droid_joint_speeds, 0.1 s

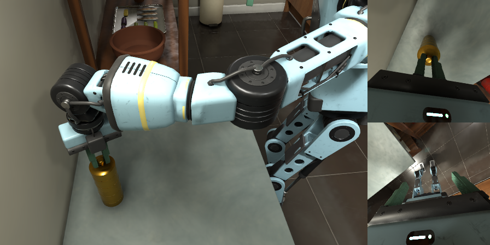R joints 102 30 -72 130 103 -104 102, 283 -96 316, 0 0 -100, 0 -100 0, 110. L joints 90 54 -79 51 84 -87 -50, 534 558 170, 1 0 -100, -72 -70 -1, 17. Torso joints 505. Base. Camera 242 900 711, 18 -67 -72, -96 -27 0

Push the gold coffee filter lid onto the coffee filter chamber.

[0.00, 0.02, 0.01, 0.04, 0.01, 0.01, 0.01, 0.00, 0.13, 0.06, -0.04, 0.12, 0.01, -0.11, 0.06, 0.93, 0.001, 0.000, 0.000, 0.00]
